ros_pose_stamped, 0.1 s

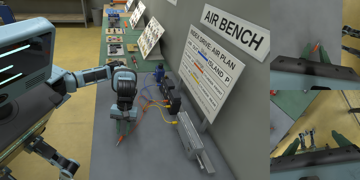R 426 -259 377, 0 0 -100, 0 -100 0, 110. L 463 228 85, 9 -33 -94, -96 -27 0, 31. Base. Camera 653 -137 672, -28 72 -64, 92 39 4
right_pose: {position: {x: 0.4259, y: -0.2591, z: 0.3772}, orientation: {x: 1.000, y: 0.000, z: 0.000, w: 0.000}}
right_gripper: {position: 0.1100}
left_pose: {position: {x: 0.4634, y: 0.2284, z: 0.0855}, orientation: {x: 0.784, y: -0.597, z: 0.136, w: 0.104}}
left_gripper: {position: 0.0305}
base: {forward: 0.0000, left: 0.0000, turn_left: 0.000}

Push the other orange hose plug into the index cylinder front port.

right_pose: {position: {x: 0.4258, y: -0.2589, z: 0.3774}, orientation: {x: 1.000, y: 0.000, z: 0.000, w: 0.000}}
left_pose: {position: {x: 0.4582, y: 0.2146, z: 0.0745}, orientation: {x: 0.739, y: -0.652, z: 0.127, w: 0.113}}
base: {forward: 0.0002, left: 0.0001, turn_left: 0.000}
